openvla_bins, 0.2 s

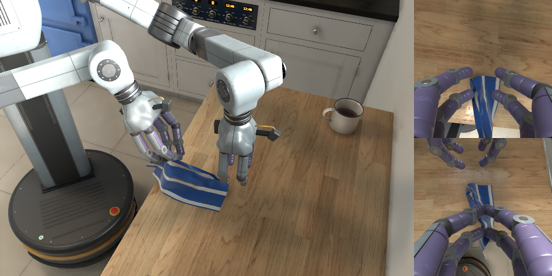R -89 36 930, 46 72 51, -35 68 -65, 0, tips 22 -5 177, 22 8 178, -22 11 177, -22 -7 176. L 75 79 927, 5 70 72, -26 70 -66, 36, tips 23 28 176, 22 -27 177, -22 -26 176, -22 26 176. Camera 1757, 0 -69 -73

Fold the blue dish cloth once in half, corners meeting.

128 128 128 128 128 128 0 128 128 128 128 128 128 128 128 128 128 128 128 145 130 149 130 113 122 111 128 131 128 128 126 128 128 126 128 128 130 128
